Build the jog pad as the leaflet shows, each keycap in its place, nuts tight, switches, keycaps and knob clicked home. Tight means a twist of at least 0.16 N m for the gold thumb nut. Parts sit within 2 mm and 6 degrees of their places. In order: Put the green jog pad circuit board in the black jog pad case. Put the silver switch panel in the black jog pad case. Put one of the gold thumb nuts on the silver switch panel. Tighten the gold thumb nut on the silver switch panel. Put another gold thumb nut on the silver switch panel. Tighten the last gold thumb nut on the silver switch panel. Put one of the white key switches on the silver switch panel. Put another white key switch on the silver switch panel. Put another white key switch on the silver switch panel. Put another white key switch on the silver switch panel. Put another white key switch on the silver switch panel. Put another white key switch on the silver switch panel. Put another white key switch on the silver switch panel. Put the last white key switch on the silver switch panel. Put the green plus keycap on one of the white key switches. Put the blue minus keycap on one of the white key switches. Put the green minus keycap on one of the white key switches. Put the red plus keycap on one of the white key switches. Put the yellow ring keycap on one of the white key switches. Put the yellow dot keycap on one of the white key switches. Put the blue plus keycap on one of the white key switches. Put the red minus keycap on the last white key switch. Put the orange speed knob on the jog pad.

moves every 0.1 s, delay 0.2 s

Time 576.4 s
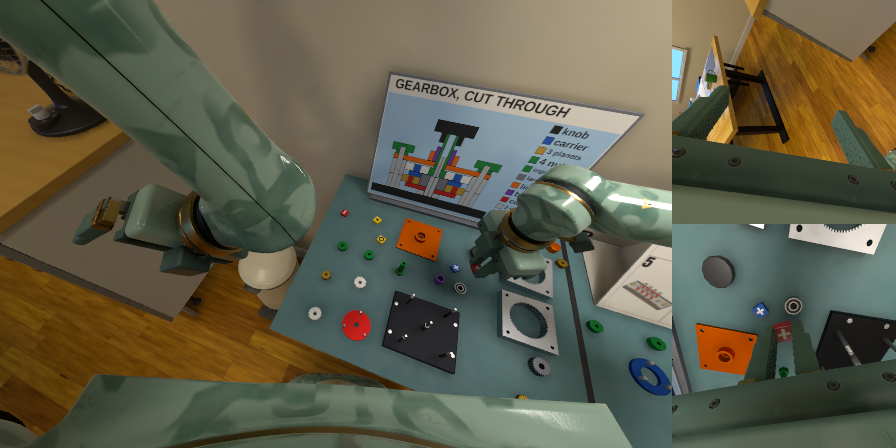C556 R575615297499600500503500400017e631542258 L440567285415553507553583518110e448477282

R551496476500505500500
R550497473500505500500
R547497469500505499500
R545496467500504499500e497495444
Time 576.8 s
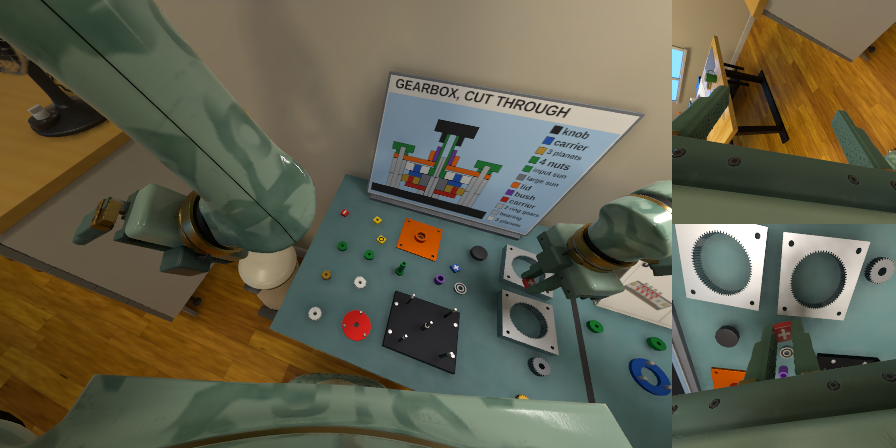C556 R597613287499600500495500400017e638539233 L440567285415553507553583518110e448477282

R543496463499504499500e493496442
R541497462499505500500
R540497461500505500500
R539497460500505499500
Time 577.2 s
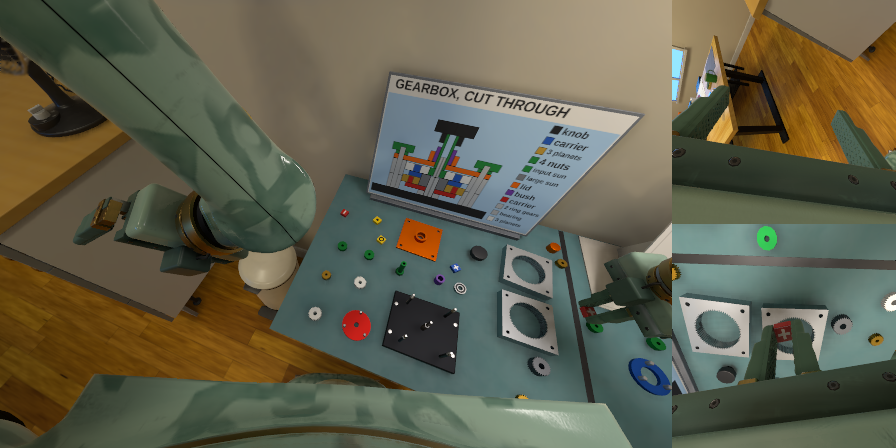C556 R616612273500600500489500401017e637537209 L440567285415553507553583518110e448477282

R539496459500505499500
R539496459500505499500
R539497460500505500500e480494467
R539497460500505500500e482496474
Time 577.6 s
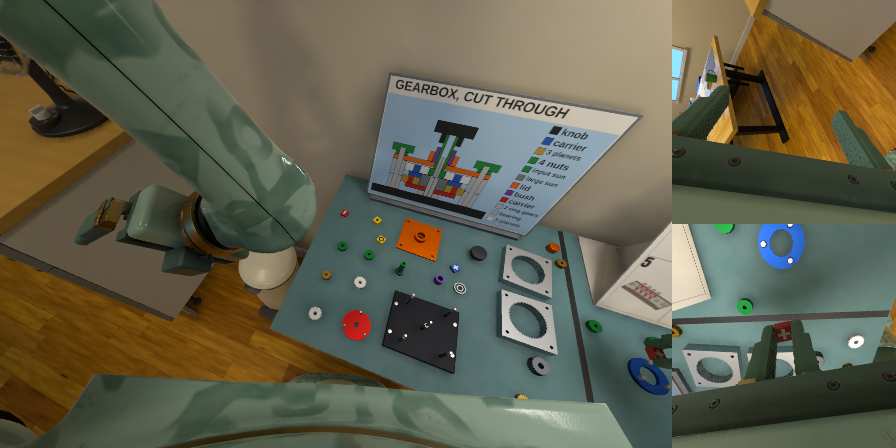C556 R633611256500600500482500402017e630533189 L440568285415553507553583518110e448477282

R539497460500505499500e484496479
R539497460499504499500e487495484
R539499459499504499500e490497489
R540502460500505499500e492499491
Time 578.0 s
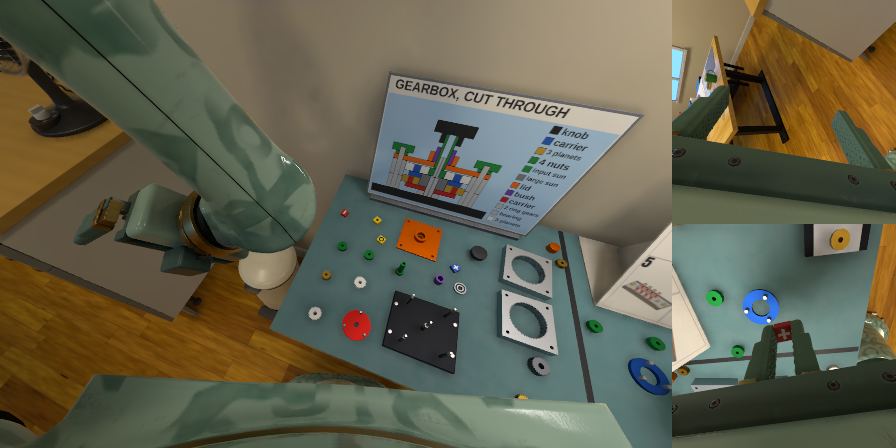C556 R649609238500600500475500403017e622531177 L440567285415553507553583518110e448477282

R538509461500505499500e496504495
R535517463500505500500e500509499
R527526473500504500500e503513503
R518530483500504499500e505517505
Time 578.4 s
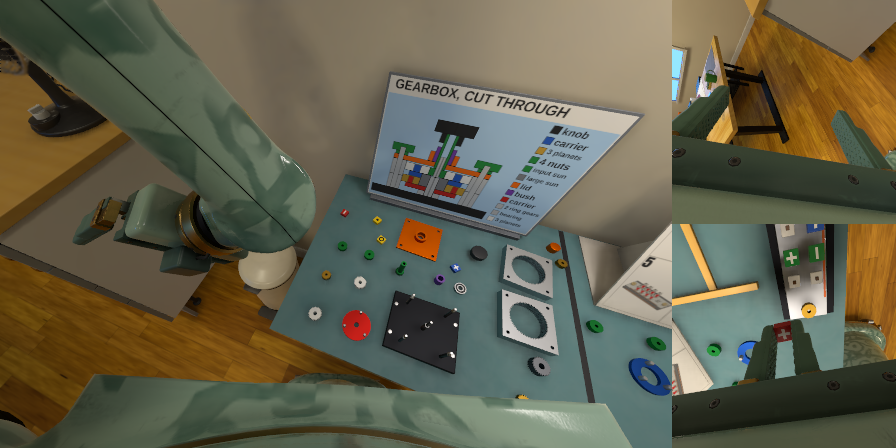C556 R666612221500600500469500405017e618530173 L440567285415553507553583518110e448477282

R507524493e503514503
R499514500e501508501
R496510503
R495509503
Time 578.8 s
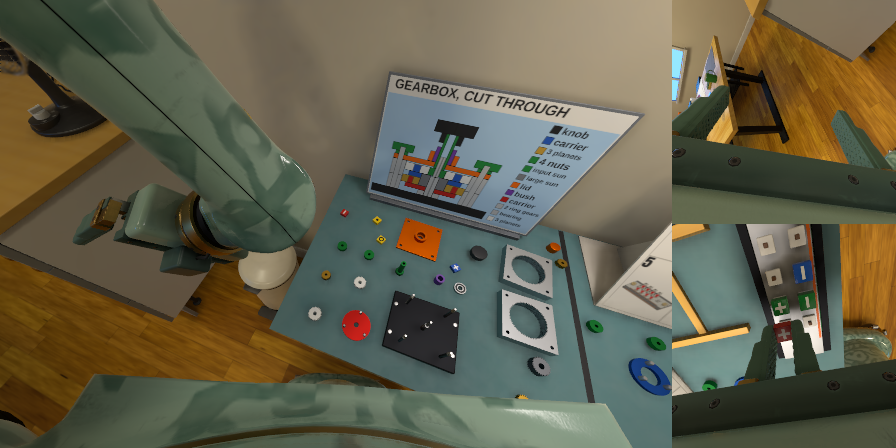C556 R672622215500600500464500407017e620536174 L440567285415553507553583518110e448477282

R497505502
hold
hold
R498502500
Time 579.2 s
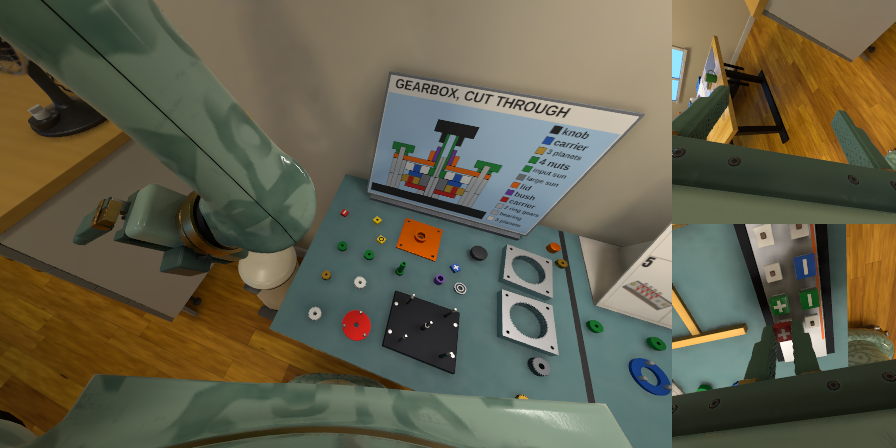C556 R670625216500600500465500406017e620538174 L440567285415553507553583518110e448477282

R497505500500501501500
R497506500
R497506500
R498504500
R500503500
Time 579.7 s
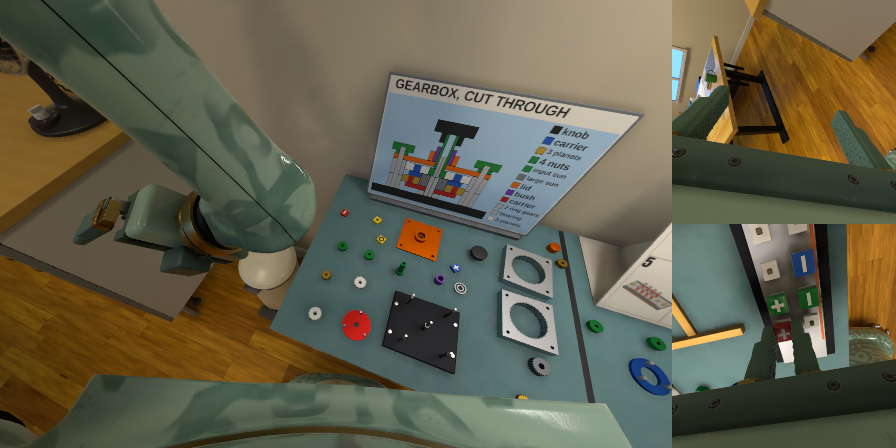C556 R670627216500600500464500407017e620539174 L440567285415553507553583518110e448477282

hold
hold
hold
R500503500
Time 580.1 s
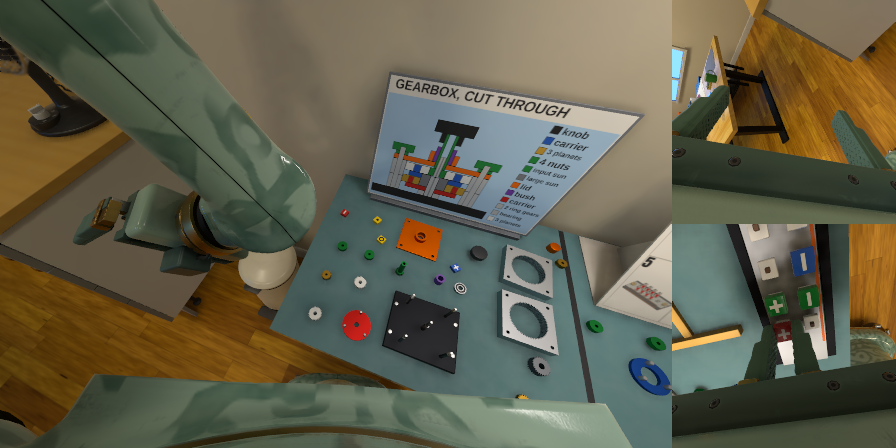C556 R669628216499600500464500407017e620539175 L440567285415553507553583518110e448477282

R500505500
R500506500
R500507500
hold
hold
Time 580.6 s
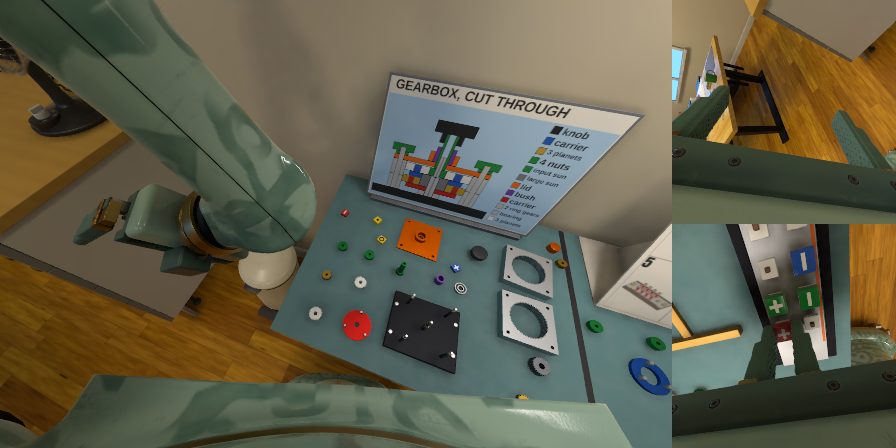C556 R670628216500600500464500407017e621540175 L440567285415553507553583518110e449477282

R500505499
R500502499
R500500500
R500498500
hold
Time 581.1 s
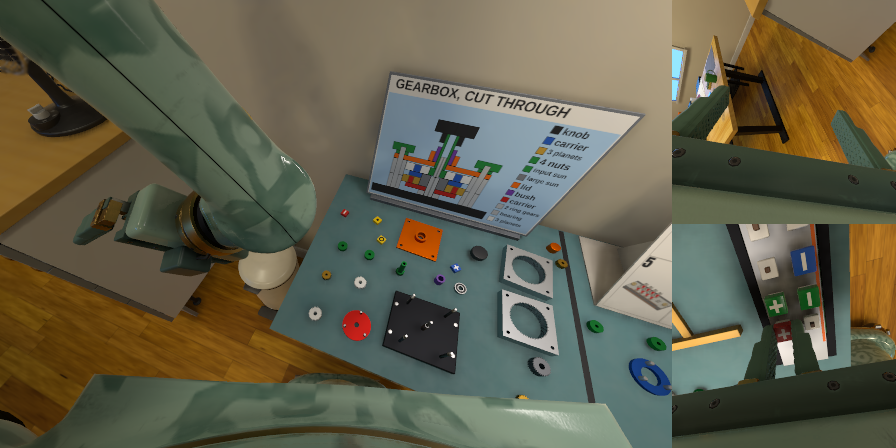C556 R669628216500600500464500407017e620539175 L440567285415553507553583518110e448477282

hold
R500498500500500499510
R500498500500500500503
R500498499500500500500
hold
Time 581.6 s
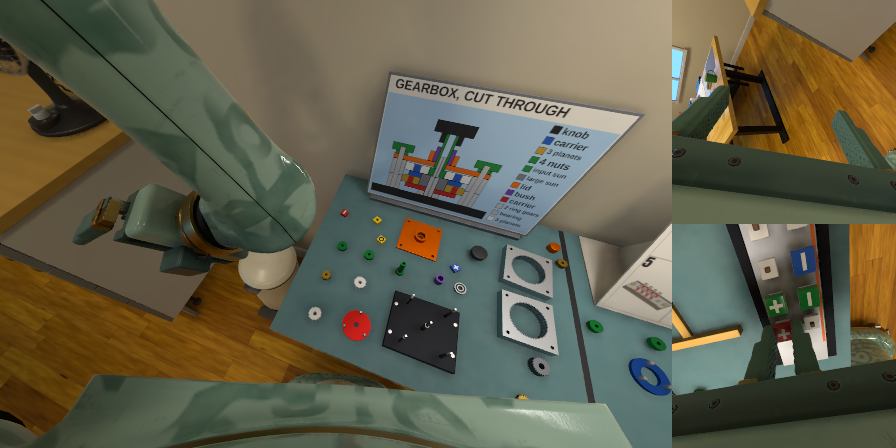C556 R669628216500600500464500407027e620539175 L440567285415553507553583518110e448477282

hold
hold
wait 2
R499488500
R499474500e495489494
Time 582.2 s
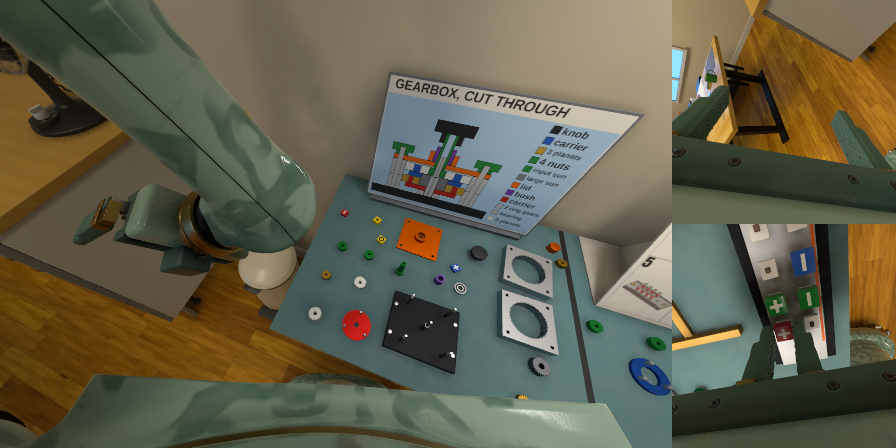C556 R669628216500600500464500407020e620539174 L440567285415553507553583518110e448477282

R498461501e494483493
R497454504e494478494
R493450510e495475496
R488450518e496475499
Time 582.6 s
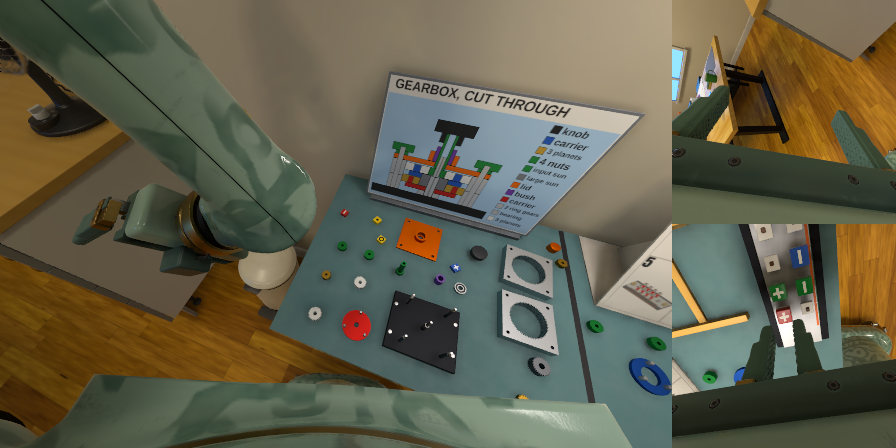C556 R669616216500600500464500407020e618534172 L440567285415553507553583518110e448477282

R482459528e500482503
R476470537e505489508
R473484544e511496513
R471495547e515501518
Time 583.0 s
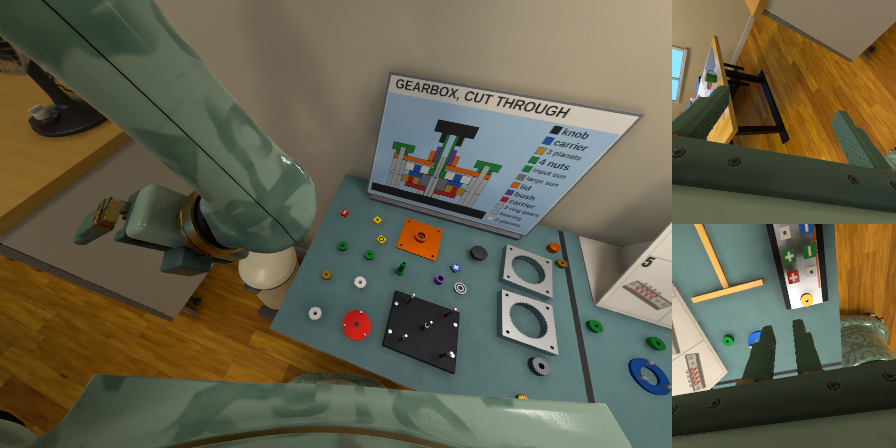C556 R663597226501600500464500407020e617525172 L440567285415553507553583518110e448477282

R470502548500499501500e519507523
R469506548
R470507547500500501500
R470508547
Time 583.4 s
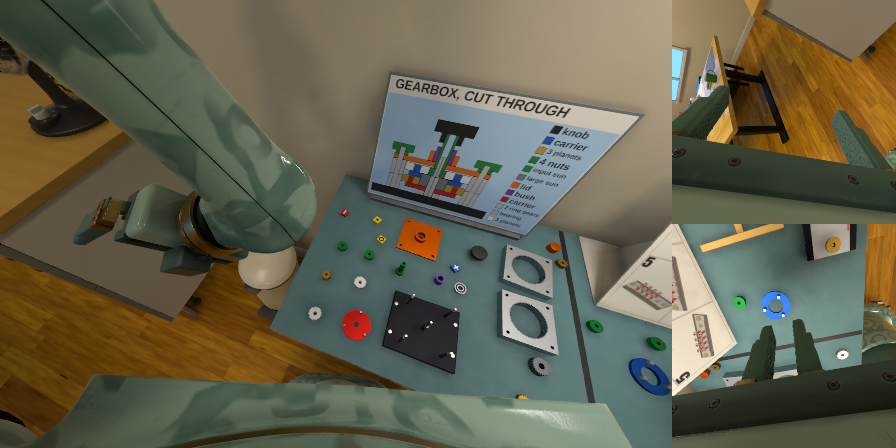C556 R651595245500600500464500407020e622525179 L440567285415553507553583518110e448477282

R470508547
R470508546e518513539
R469508547e517515543
R468508545
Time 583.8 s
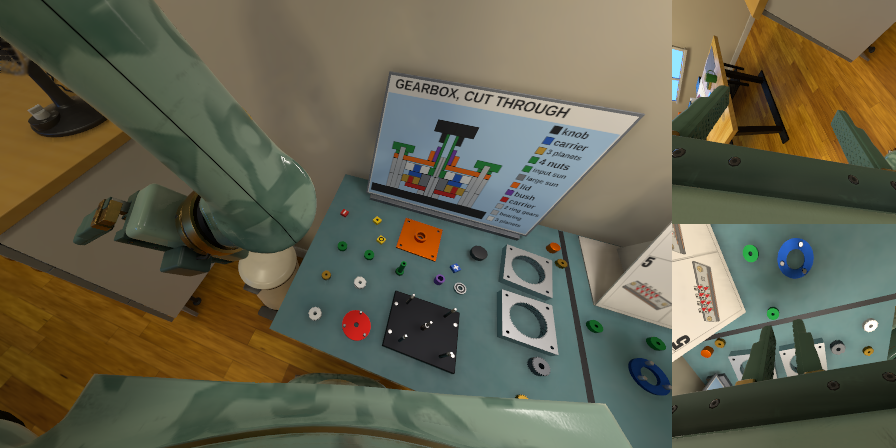C556 R639599265500600500464500407020e631528193 L440567285415553507553583518110e448477282

R466509542
R463509540500501500500
R460508538500503500500
R457508535500505500500
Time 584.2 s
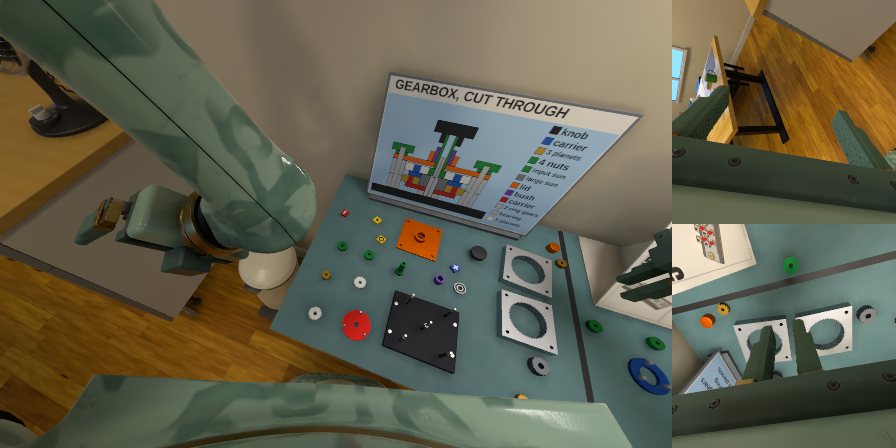C556 R625604284500600500464500407020e637534212 L440567285415553507553583518110e448477282

R454509531500506501500
R452509528500506501500
R450508524501506500500
R449508521501506500500
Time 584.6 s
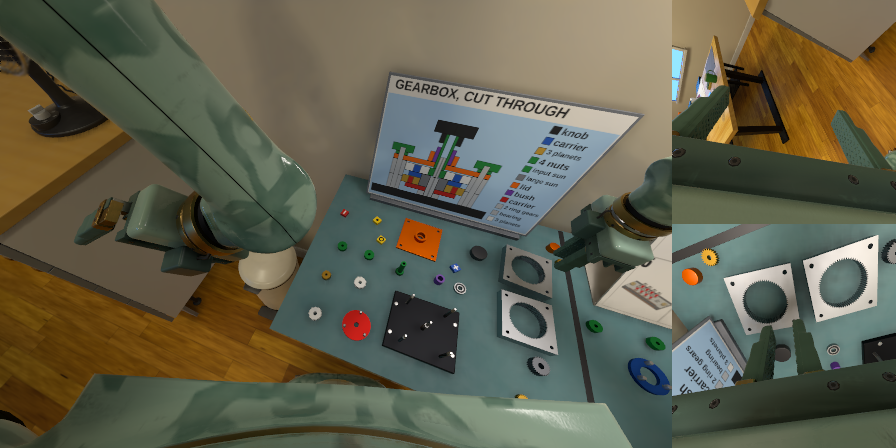C556 R606607299500600499457499410020e638538233 L440567285415553507553583518110e448477282

R448508518500506500500
R448508518500506500500e481511546
R447508517500506501500
R448508517500506501500
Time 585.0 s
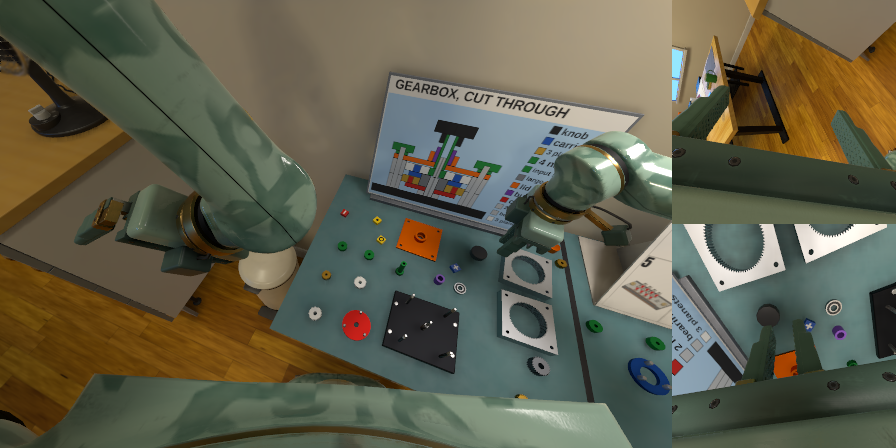C556 R585611308501600499449500414020e633544252 L440567285415553507553583518110e448477282

R447508517500506500500
R447509517501506500500
R446509517501506501500
R448509516500506501500
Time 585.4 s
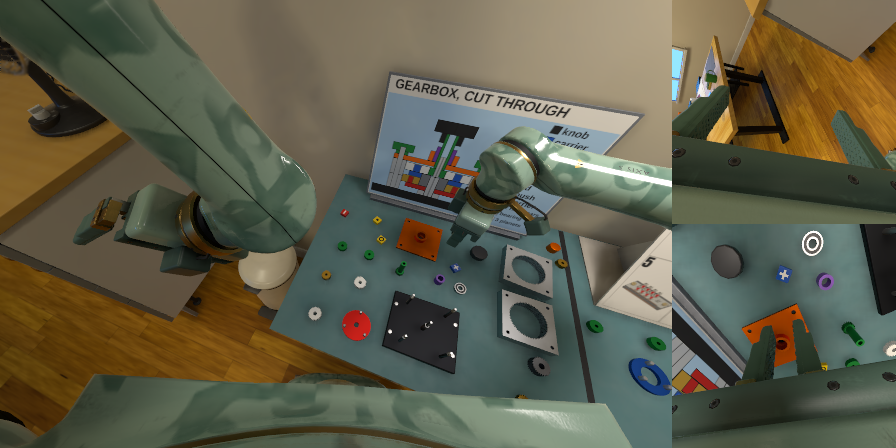C556 R562615316501600499441500419020e622549271 L440567285415553507553583518110e448477282

R448509516500506500500
R450510516501506500500e457509528
R460510514501505500500
R473508510
